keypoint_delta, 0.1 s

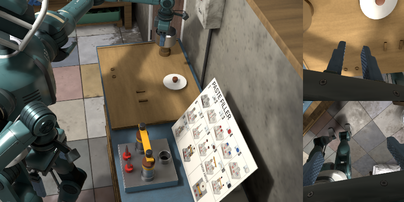R -227 838 567, 0 100 0, -30 0 -95, 110. L 82 1026 1405, -5 100 0, -16 -1 -99, 28. Base. Camera 1227, 2 71 71, 100 -3 0

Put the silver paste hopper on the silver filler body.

R500500500 L507503554505500501505500501
